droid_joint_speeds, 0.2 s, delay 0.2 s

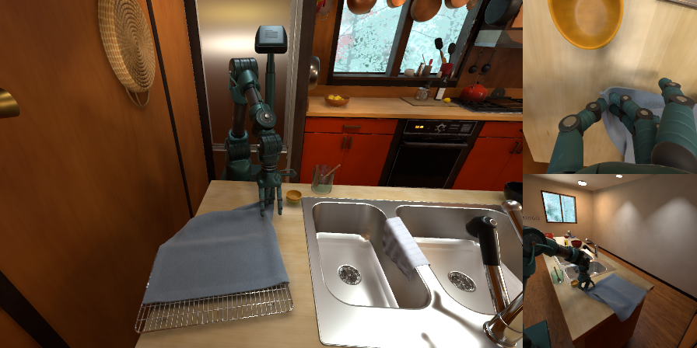R joints -24 17 114 0 50 13, 446 192 961, 0 0 -100, 98 20 0, 0, tips 0 -13 145, 35 78 145, 12 6 147, -12 6 148, -35 78 145. Camera 1212 213 1552, -85 -5 -52, -7 100 0

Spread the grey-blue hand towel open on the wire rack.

[-0.02, -0.06, -0.31, 0.00, 0.37, 0.02, 1.00, 0.000, 0.000, 0.000, 0.000, 0.000, 0.000, 0.000, 0.000, 0.000, 0.000, 0.000, 0.000, 0.000, 0.000, 0.000]
